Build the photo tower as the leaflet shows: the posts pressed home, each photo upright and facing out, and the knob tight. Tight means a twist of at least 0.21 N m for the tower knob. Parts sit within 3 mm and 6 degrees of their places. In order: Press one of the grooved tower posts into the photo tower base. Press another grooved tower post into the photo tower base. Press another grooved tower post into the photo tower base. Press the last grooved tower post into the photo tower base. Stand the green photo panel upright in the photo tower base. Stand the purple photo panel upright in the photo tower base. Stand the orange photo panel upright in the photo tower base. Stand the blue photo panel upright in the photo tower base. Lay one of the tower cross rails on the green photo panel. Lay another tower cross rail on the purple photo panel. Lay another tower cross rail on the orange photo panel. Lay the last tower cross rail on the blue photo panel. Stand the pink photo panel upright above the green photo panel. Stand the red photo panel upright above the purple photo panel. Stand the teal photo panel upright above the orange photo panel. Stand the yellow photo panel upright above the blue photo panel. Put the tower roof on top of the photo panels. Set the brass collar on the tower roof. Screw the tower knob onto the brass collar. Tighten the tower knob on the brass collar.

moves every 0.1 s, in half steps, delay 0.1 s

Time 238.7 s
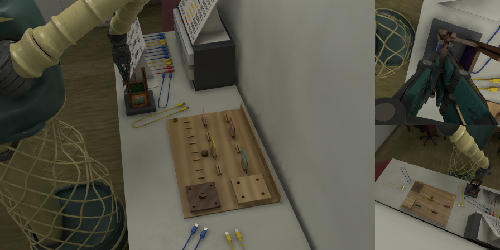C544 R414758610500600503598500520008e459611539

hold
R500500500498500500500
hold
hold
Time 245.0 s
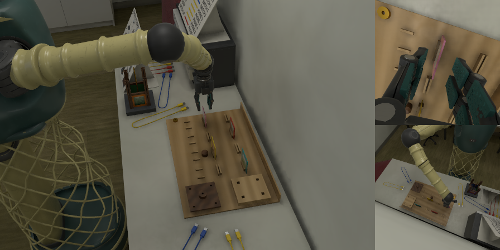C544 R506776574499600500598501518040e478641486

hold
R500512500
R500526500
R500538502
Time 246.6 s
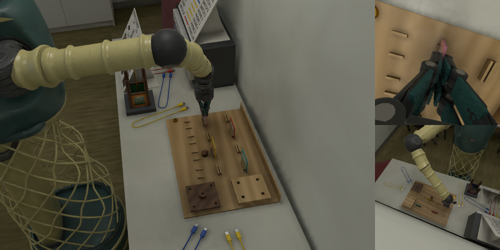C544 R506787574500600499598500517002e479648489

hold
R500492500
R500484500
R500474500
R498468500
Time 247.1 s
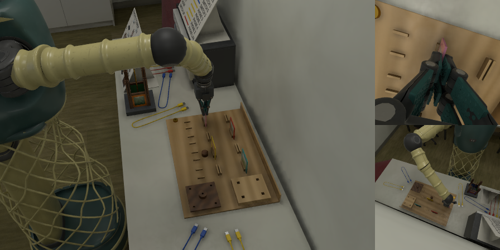C544 R507784574500600499598500517002e479645489

R500470500
R500480500
R500492500500500500500
hold
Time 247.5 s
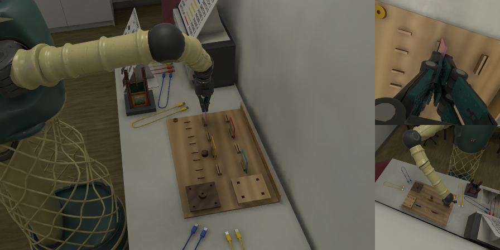C544 R506779574500600500598500517002e478642488

hold
R498486500e498494489
R496472501e496486489
R491456504500504500500e494472492
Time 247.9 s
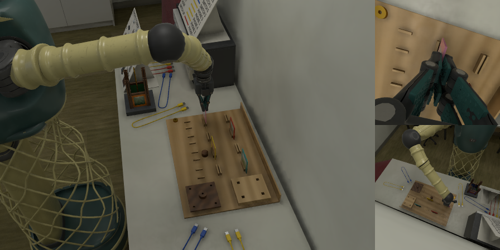C544 R506777574500600500598500517002e478642487

R486446509500508500500e491464494
R473446518500516500500e489458502
R459450528500524500500e489456514
R443450536500530502500e488452526
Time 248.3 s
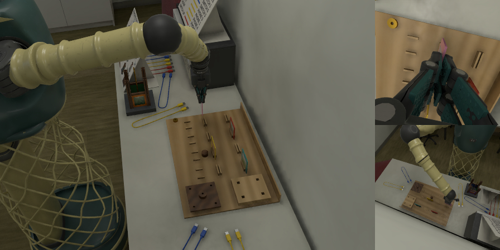C544 R501765577501600500600499506002e475632487

R431446542500534502500e485446531
R428444545500536500500e481442537
R429444543500536500500e479444536
R431444544500536502500e477444536
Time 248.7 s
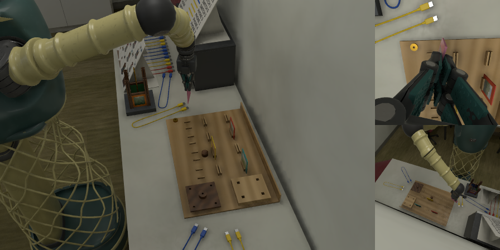C544 R485753586501600500598499479002e471619494

R433444542500538502500e475446537
R433440542500538502500e471442536
R432436544500536502500e469442536
R432438544500536500500e467444538
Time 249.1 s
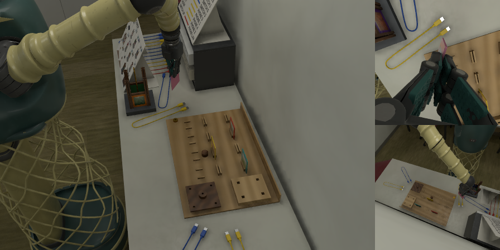C544 R472742594500600500589500455002e467609501

R431446542500538500500e464446539
R431448544500538502500e464448543
R430448546500536502500e459448544
R428444545500536500500e456446541
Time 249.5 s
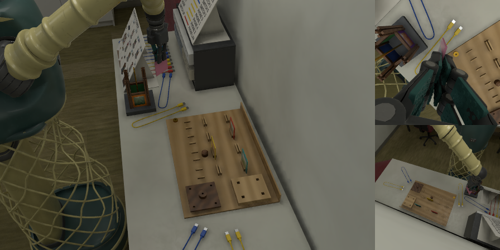C544 R455728605500600500571499429002e456593512

R427440543500536500500
R429438539500538502500
R427444541502538502500
R427464543502536500500e448458548
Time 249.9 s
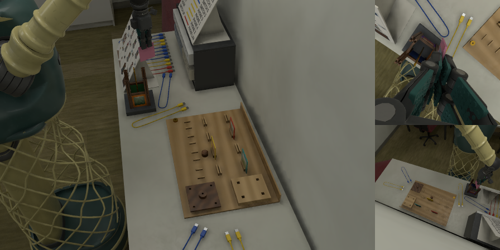C544 R439715614500600500548500412002e444581521

R426488545500534500500e452470559
R436516539500532502500e458486566
R450534532500526502500e467496564
R467546517502518500500e481508555
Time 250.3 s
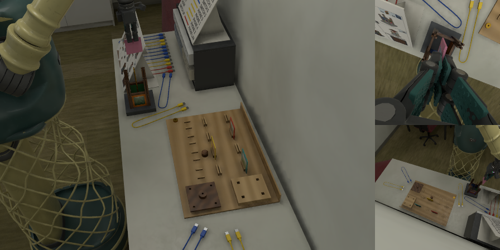C544 R425717622500600499526499403002e434577535

R482556506502512500500e491514547
R491568502e501526549
R497574503e505532550
R502560502e503528542
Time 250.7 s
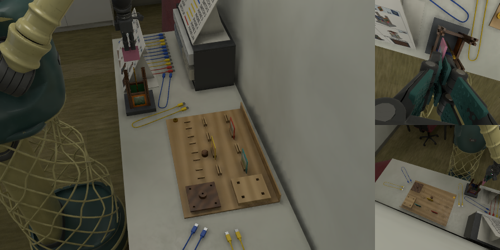C544 R423732623500600500520500402002e433582546

R500538502e500518527
R500518500e497508514
Re499502504
R500498498
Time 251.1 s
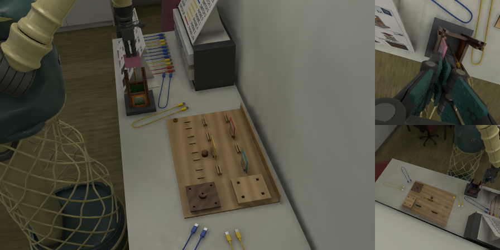C544 R423737623500600500520500402002e433585550

hold
R500502500
R500508502
R500514502500502500500
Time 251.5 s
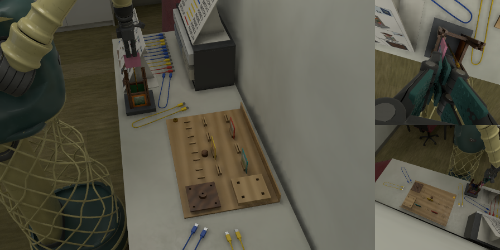C544 R423738623500600500520500402002e434585551

R502516502
R502516502
R500514502
R500512500
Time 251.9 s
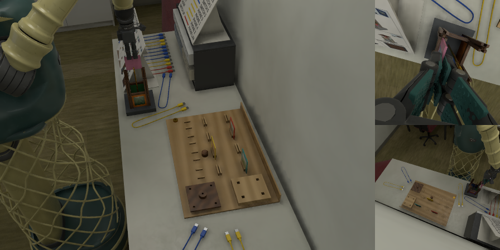C544 R423741624500600500520500402002e433587553

R500506500
hold
hold
R500510500e503508505
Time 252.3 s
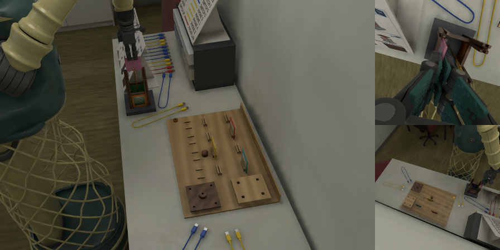C544 R423742624500600500520500402002e433587554

R500522502e505516513
R500536502e502522525
R498546500e499526533
R498552500e501530533
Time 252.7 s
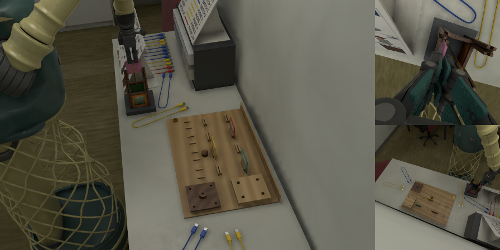C544 R423750624500600500520500402002e434592558

R500548500e509534525
R500538500e517532514
R500528502e517528506
R500520502e516522502
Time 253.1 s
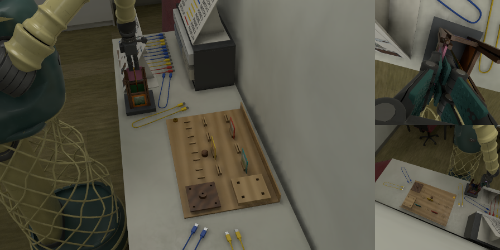C544 R423758624500600500519500402002e437599562

R500514500e515518499
R500508500e508510500
Re502504502
hold
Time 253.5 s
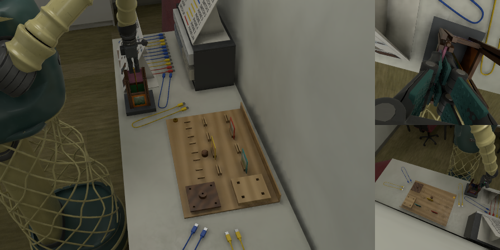C544 R423760624500600500520500402002e440601562

hold
R500500502500500500514
R500500502500500500512
hold
hold
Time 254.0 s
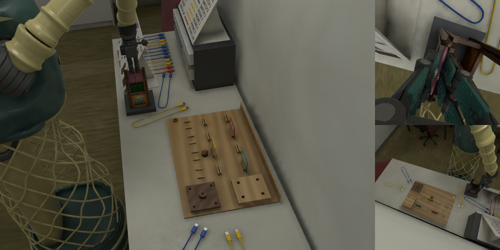C544 R423760624500600500520500402018e440601562

R498498498
R498486498
R500470500
R500444500e500468463
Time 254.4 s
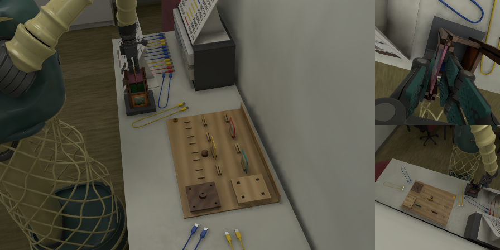C544 R423758624500600500520500402018e439599560

R500420498500500500522e502458445
R504408499e502454439
R507412497500502500500e501458441
R513426495498508500500e502466447
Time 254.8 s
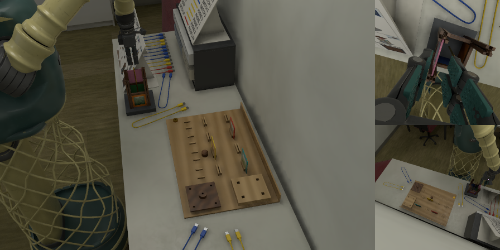C544 R423743624500600500520500402036e439591551

R523442489498512500500
R543458475500520502500
R562472461500526502500
R577496452500530500500e520496449
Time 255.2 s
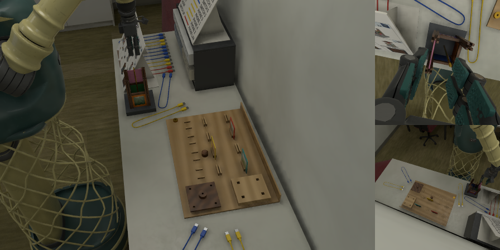C544 R431729620500600500507500400040e440583536

R586518448500534500500
R589530444500536500500
R591530443500536500500e523512464
R591524443498534498500e525514463
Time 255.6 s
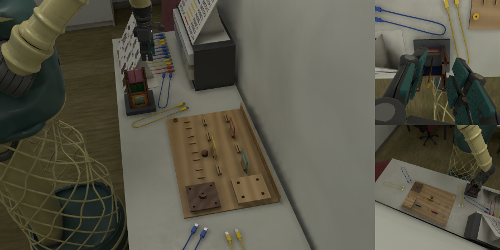C544 R450733608499600500482500402040e446586527

R593520443498534498500
R593524445500534498500
R590526449500536498500e524520468
R587526450500536500500
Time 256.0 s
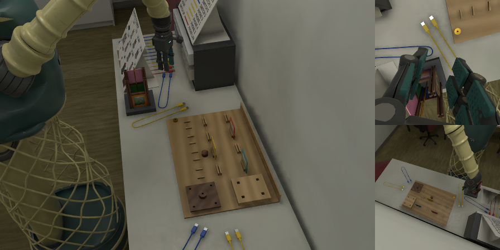C544 R470739596500600500457500410040e452590519

R587528450498534500500
R588530448498534498500
R588528446500536498500e524528475
R586528446500536498500e526530469
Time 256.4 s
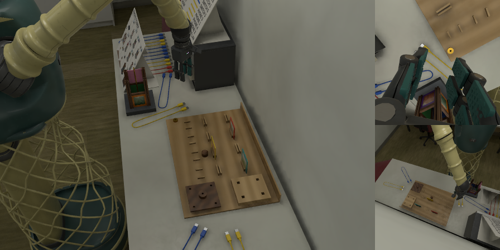C544 R489745584500600500434500425040e458596513

R585530443500534498500e524532475
R588530440500534498500e524536475
R591530441498534498500e525538473
R590528440498536498500
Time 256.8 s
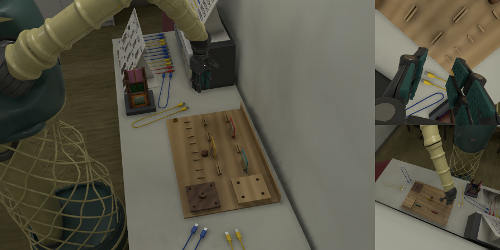C544 R509751572500600500416500445040e464605506

R585528442500536500500
R584528445500534500500
R581528451500532498500e522544483
R566536462500526498500e521546488
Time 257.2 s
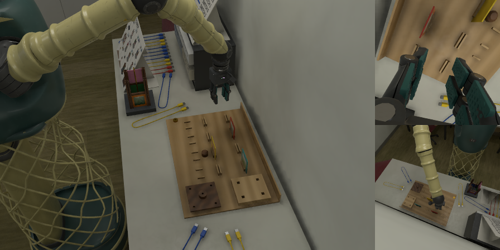C544 R528758559500600500405500469040e469614501

R548544470498520498500e521548497
R529554482498512498500e519548506
R514560493500506498500
R502552498
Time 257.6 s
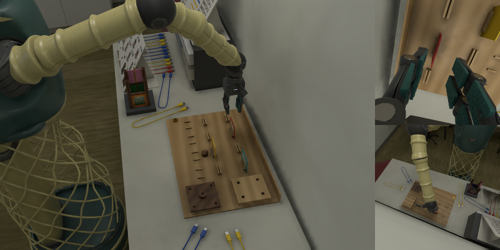C544 R538769553500600500402500482040e473625502

R498534500
R498514502
hold
hold
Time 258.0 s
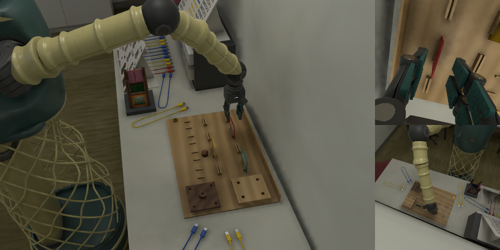C544 R538775553500600500402500482040e474628503

hold
R500516500500502500500
R502530502
R502542502
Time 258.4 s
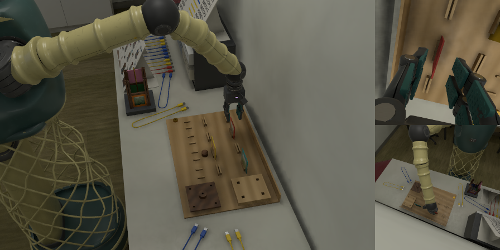C544 R538777553500600500401500483040e475631504

R503546503e511540505
R500540502
R500524500
R498510500
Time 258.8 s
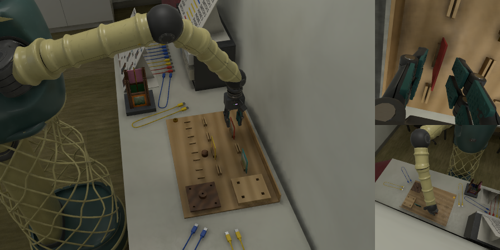C544 R538786554500600500401500483040e477637505

R498502502
hold
hold
R500500500500500500460
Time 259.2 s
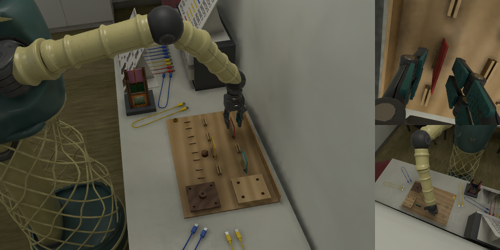C544 R538787554500600500401500483040e477638505

hold
hold
hold
hold
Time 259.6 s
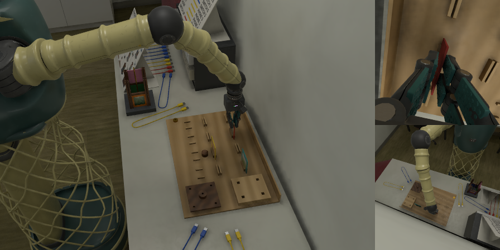C544 R538787554500600500401500483002e477638505

hold
R500498500
R500492500
R500486500
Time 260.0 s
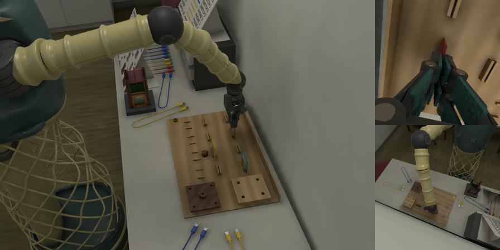C544 R538786554500600500401500483002e477637505

R498474500
R498466500
R498470500
R498480500
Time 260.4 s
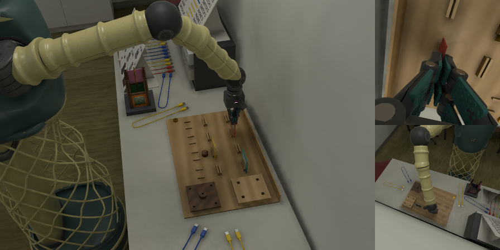C544 R538780553501600500401501483002e475632504

hold
hold
hold
R500498502
hold
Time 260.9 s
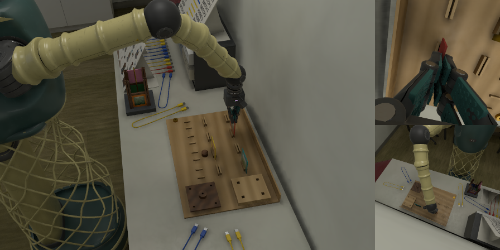C544 R538779553500600500401500483002e475631504

hold
R500486500
R498472500500498500500
R491458504500494500500e493472486
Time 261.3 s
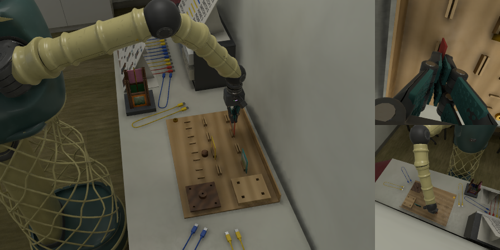C544 R538778553500600500401500483002e475629504

R485454511500488500500
R476454517500480500500
R468458522500472502500
R464466525500466502500
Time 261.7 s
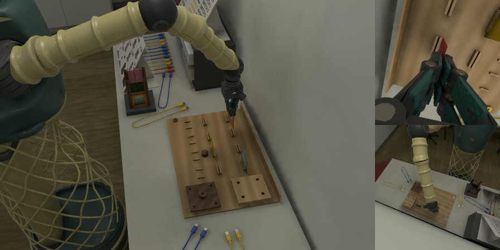C544 R535769555501600500403501474002e473623502

R462470524500464500500
R460472524500464500500e491476496
R459472526500464502500e492478492
R457474525500464502500e492480492
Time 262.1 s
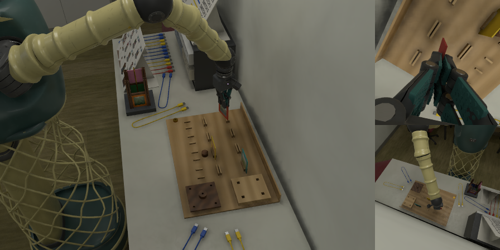C544 R525761561501600500416501446002e469615501

R459472526500462500500e489476493
R457474525500462500500e489478493
R457476527500464500500e491482496
R457476525500464500500e490482498
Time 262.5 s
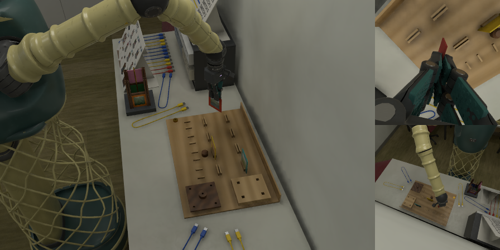C544 R517756566501600500432501427002e468611500

R457474525500464502500e491482496
R459472526500462502500e493482496
R461472526500462500500e493484494
R461472526500464500500e491484494
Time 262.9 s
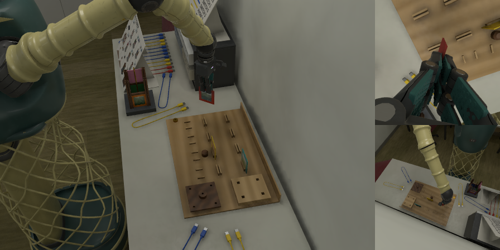C544 R508751571500600500455500411002e465607499

R460474524500464500500e491486494
R462472524500464500500e493486494
R460474524500464502500e493488494
R458474523500464502500e493490494
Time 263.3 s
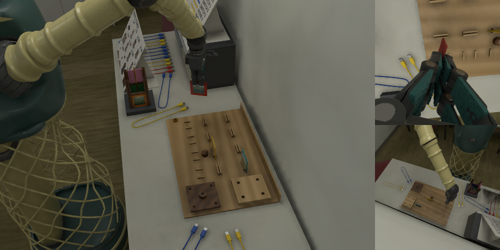C544 R500745577501600500481501402002e463603498

R456476523500464500500e493490494
R459472526500462500500e495488497
R459472528500462500500e494490499
R458470529500464500500e494490501
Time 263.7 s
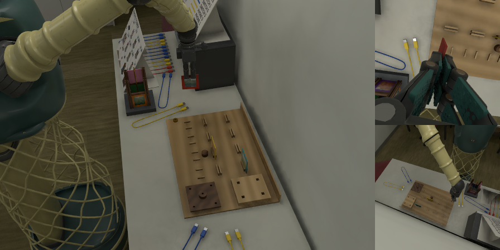C544 R489738583501600500513500401002e461599498

R454472529500464502500e494490501
R455472527500464502500e496492501
R455474527500464500500e496494501
R457474525500464500500
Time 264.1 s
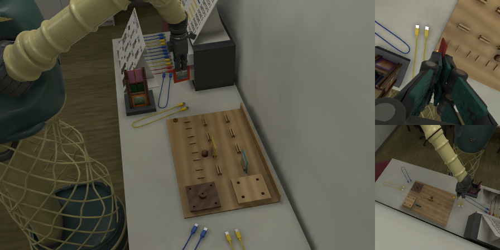C544 R480732589500600500540500408002e460597498

R457476525500462500500
R457474527500462502500
R457474525500464502500e498496502
R457472525500464500500e498498500
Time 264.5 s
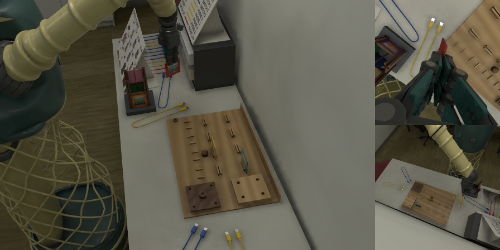C544 R472727594500600500561500421002e459596499

R457470525500464500500
R459470526500464502500
R459472528500464502500
R459474528500462500500e500500508
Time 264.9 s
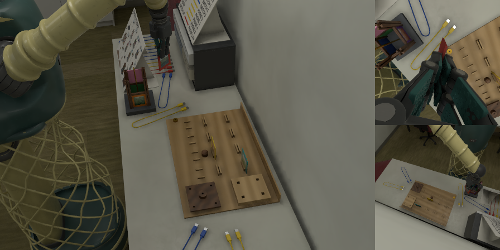C544 R461720600500600500583500444002e458594501

R457474525500462500500e501500506
R459474526500464502500e500500508
R461474526500464502500e502502511
R459482526500464500500e501504515
